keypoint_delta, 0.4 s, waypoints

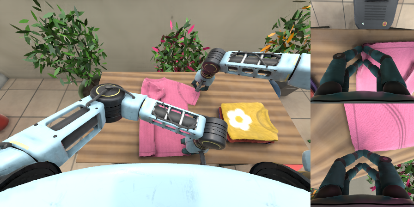R 240 528 410, 10 97 23, -85 -4 53, 0, tips 18 -4 130, 19 6 132, -19 5 131, -19 -5 131. L 148 546 92, -3 100 0, -100 -3 0, 0, tips 18 9 132, 19 -7 132, -19 -6 132, -19 10 132. Base. Head 0 60. Camera 570, 0 87 49, 100 0 0

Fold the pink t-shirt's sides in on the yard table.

R497510504532499478481501510t500480501i500519500m500520500r500480500 L500500500t500475486i500534476m500534476r500465477 B500500500 E500500
